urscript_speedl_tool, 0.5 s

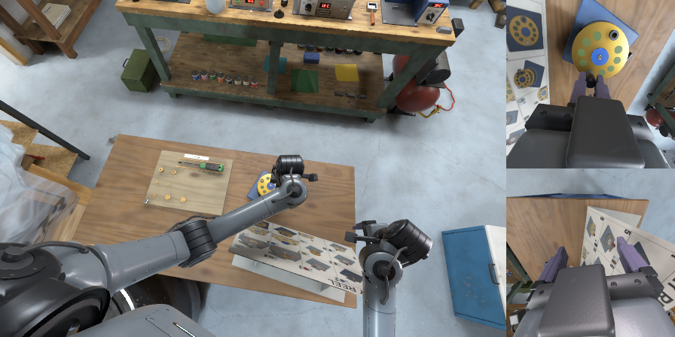R 330 713 38, 0 100 0, 5 0 -100, 94. L 104 800 246, -1 100 0, 23 0 97, 19. Base. Camera 912, 0 93 38, 100 0 0

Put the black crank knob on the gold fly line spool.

speedl(in_tool([0.000, 0.000, 0.000, 0.00, 0.00, 0.00]), a=5) # right
rq_move(0) # right
speedl(in_tool([0.000, 0.000, 0.010, 0.00, 0.00, 0.00]), a=5) # left
rq_move(255) # left
set_base([0.000, 0.000, 0.000])
